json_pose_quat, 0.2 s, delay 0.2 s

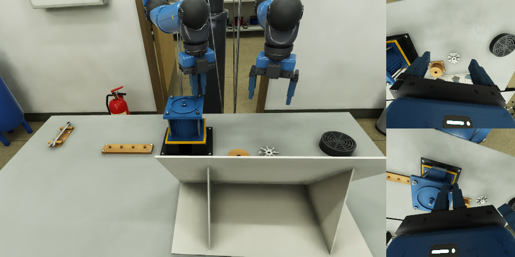R 417 -39 172, 0 0 -100, -41 91 0, 15. L 460 171 169, 0 0 -100, 34 94 0, 94. Camera 1042 -4 525, -78 -7 -63, -5 100 -6
{"right": {"position": [0.417, -0.039, 0.172], "rotation": [0.000, 0.207, -0.978, 0.000], "gripper": 0.015}, "left": {"position": [0.460, 0.171, 0.169], "rotation": [0.000, -0.171, -0.985, 0.000], "gripper": 0.094}}

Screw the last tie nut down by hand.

{"right": {"position": [0.418, -0.040, 0.170], "rotation": [0.001, 0.320, -0.948, -0.001]}}
